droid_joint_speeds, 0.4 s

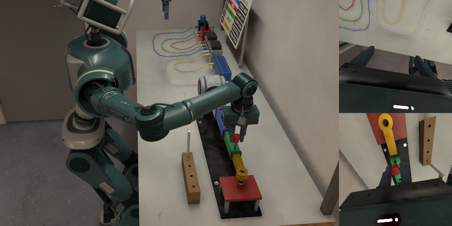R joints 111 59 -100 81 -80 99 -67, 501 -388 211, 1 2 -100, -100 1 -1, 22. L joints 9 129 0 93 129 -98 3, 334 471 345, 0 0 -100, 0 -100 0, 110. Torso joints 380. Base. Camera 194 -1242 943, 8 81 -58, 100 -9 0

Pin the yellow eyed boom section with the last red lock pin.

[-0.12, 0.06, -0.02, 0.09, -0.05, -0.14, 0.03, 0.89, 0.00, 0.00, 0.00, 0.00, 0.00, 0.00, 0.00, 0.00, 0.000, 0.000, 0.000, 0.000]
